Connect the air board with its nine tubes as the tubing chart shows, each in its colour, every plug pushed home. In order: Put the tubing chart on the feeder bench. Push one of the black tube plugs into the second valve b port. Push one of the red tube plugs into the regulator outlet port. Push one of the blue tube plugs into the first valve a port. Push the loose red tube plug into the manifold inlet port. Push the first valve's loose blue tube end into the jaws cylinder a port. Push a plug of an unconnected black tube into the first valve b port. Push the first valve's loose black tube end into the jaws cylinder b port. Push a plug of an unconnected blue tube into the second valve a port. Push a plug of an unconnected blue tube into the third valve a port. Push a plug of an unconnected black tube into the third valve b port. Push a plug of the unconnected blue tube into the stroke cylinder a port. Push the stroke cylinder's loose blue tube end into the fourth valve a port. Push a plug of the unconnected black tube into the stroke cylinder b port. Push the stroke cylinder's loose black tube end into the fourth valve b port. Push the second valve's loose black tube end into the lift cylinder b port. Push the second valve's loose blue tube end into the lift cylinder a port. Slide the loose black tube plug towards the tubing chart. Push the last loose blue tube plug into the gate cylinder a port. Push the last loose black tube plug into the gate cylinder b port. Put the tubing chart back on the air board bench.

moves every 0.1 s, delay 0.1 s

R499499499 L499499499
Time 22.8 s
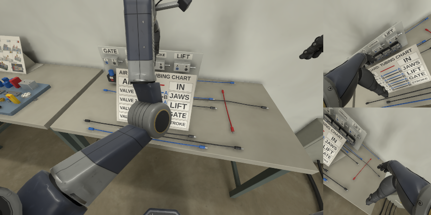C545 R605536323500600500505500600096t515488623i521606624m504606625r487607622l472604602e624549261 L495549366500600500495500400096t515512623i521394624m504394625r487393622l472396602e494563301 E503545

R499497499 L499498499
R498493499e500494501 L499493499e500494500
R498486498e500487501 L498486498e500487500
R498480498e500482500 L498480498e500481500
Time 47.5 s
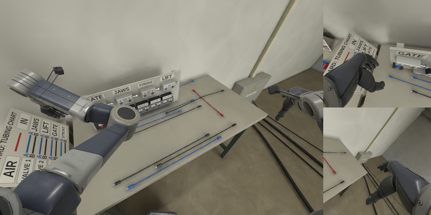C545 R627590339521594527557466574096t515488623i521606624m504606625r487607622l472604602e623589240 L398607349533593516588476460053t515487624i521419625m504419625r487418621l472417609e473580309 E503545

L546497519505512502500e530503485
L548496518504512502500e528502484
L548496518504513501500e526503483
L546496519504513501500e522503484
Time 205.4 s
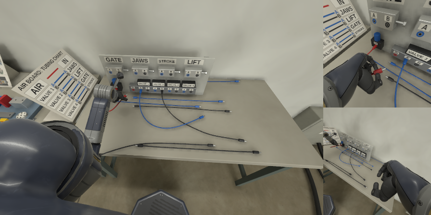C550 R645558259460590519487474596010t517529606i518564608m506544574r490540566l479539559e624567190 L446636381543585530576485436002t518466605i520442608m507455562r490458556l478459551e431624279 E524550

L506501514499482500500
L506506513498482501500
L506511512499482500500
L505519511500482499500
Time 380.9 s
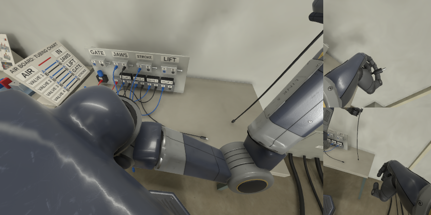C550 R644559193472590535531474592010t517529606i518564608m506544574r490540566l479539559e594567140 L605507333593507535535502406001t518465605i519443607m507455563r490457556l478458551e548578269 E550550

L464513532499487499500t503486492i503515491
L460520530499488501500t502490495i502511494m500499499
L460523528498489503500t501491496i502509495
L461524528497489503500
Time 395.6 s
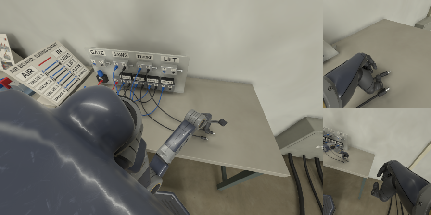C550 R644559193472590535531474592010t517529606i518564608m506544574r490540566l479539559e594567140 L568654339533593485460500408011t518471606i518435607m507456574r490460566l479461560e487631270 E550550

L505521498
L504516498
L503513497
L502509498
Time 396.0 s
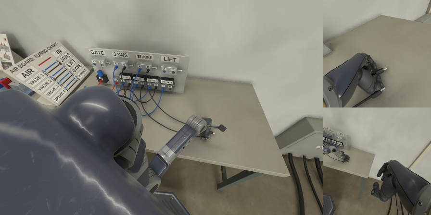C550 R644559193472590535531474592010t517529606i518564608m506544574r490540566l479539559e594567140 L571663338532593485459500409012t518472607i518434607m507456574r490460566l479461560e486631270 E550550

hold
hold
hold
L499501500t500495500i500505500
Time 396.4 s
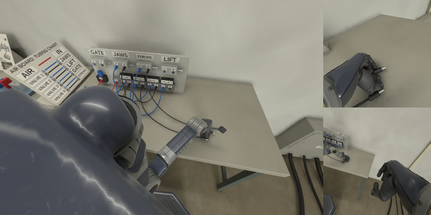C550 R644559193472590535531474592010t517529606i518564608m506544574r490540566l479539559e594567140 L571665338532593485459500409012t518472606i518434607m507456574r490460566l479461560e485631270 E550550

hold
hold
L499501501i501505500
hold
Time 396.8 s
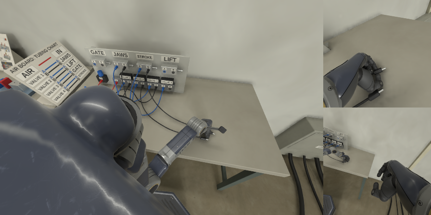C550 R644559193472590535531474592010t517529606i518564608m506544574r490540566l479539559e594567140 L572665338532593485459500409006t518468606i518438607m507456574r490460566l479461560e485631271 E550550

Lt499499500i500505500
Lt500498498i500503498
Lt501489494i502510494m500500497r500500498l500499498
Lt502481489i504516489r500500497l501500497
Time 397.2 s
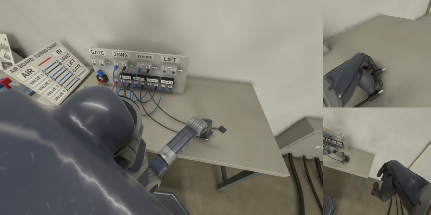C550 R644559193472590535531474592010t517529606i518564608m506544574r490540566l479539559e594567140 L572665338532593485459500409004t518468606i518441607m507456574r490460566l479461560e486631270 E550550

L499497500500500499500i504516490m500500497l501499497
L499488501498500496500t502485493i503514493m500500497r500500497l501499497
L497479503497498493500t501490496i502510496m500500497r500500497
L492473512498492495500t501492497i502509497m500500497l500500498
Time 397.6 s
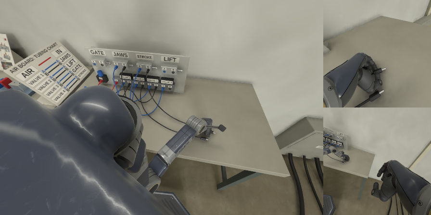C550 R644559193472590535531474592010t517529606i518564608m506544574r490540566l479539559e594567140 L572662338536592483459499409001t518465605i519442607m507456570r490460562l479460556e485631270 E550550

L487469521499487499500m500500497r500500497l500500498e519497496
L485467525500483501500i501509495m500500497l500500498e528495495
L485468526500482502500t501490495i501510494m500500497r500499497l500499498e532493497
L484469527500481502500t502487493i502512492m500500497l500499498e534491500
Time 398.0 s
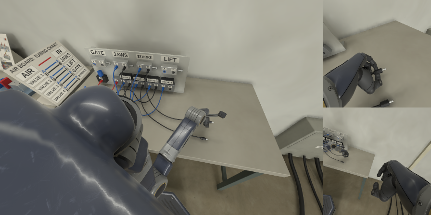C550 R644559193472590535531474592010t517529606i518564608m506544574r490540566l479539559e594567140 L567648348541591491480499402002t518466606i519442607m507456566r490460559l479460553e492630269 E550550

L483471527500481502500t502485492i503514492r500499498e534489502
L482475526501482502500t502483490i502516490m500499498e531489503
L481478525501482501500t503481489i502518489r499499499l500499499e528489504
L480481523501481500500t503482490i504517490
